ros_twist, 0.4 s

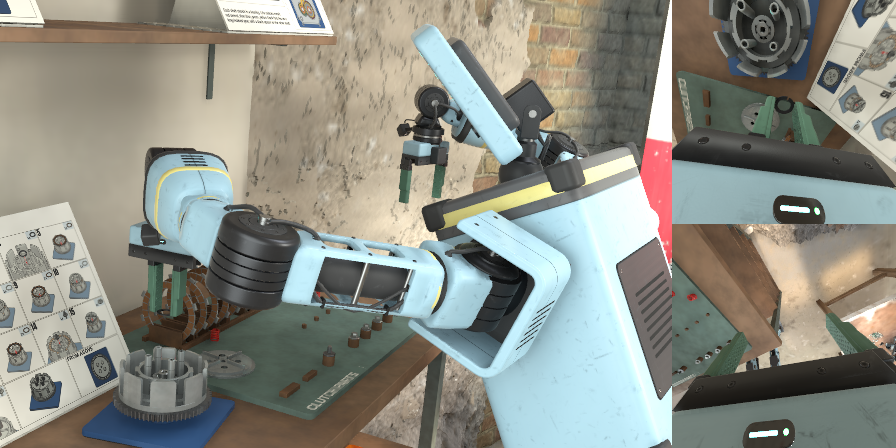R 480 -386 224, 0 0 -100, -16 -99 0, 110. L 501 390 147, 0 0 -100, 98 21 0, 26. Base. Camera -372 1327 602, 51 -83 -24, -83 -54 9

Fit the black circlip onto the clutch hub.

right_twist: {linear: {x: 0.000, y: 0.000, z: 0.000}, angular: {x: 0.00, y: 0.00, z: 0.00}}
right_gripper: {position: 0.110}
left_twist: {linear: {x: -0.125, y: 0.130, z: -0.026}, angular: {x: 0.01, y: -0.01, z: 0.29}}
left_gripper: {position: 0.000}
cmd_vel: {linear: {x: 0.000, y: 0.000}, angular: {z: 0.000}}
